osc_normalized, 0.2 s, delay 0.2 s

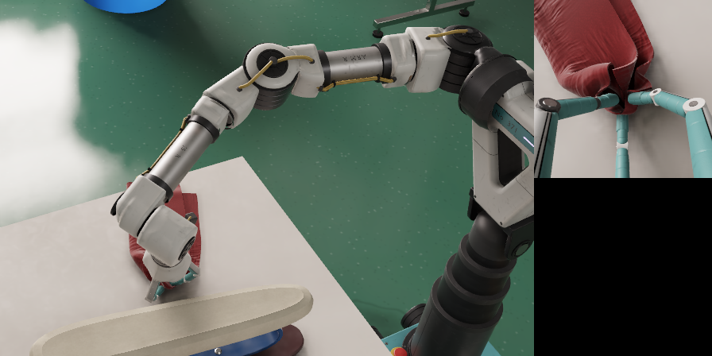R 653 -218 18, -18 -36 -91, -12 93 -35, 15, tips 0 -13 199, 13 7 198, -13 7 199. Base. Camera 1145 724 1336, -43 -58 -69, -86 49 12

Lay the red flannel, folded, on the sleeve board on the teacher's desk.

[0.000, 0.000, 0.000, 0.000, 0.000, 0.000, 0.67, 0.000, 0.000, 0.000, 0.000, 0.000, 0.000, 0.000, 0.000, 0.000, 0.000, 0.000, 0.000]
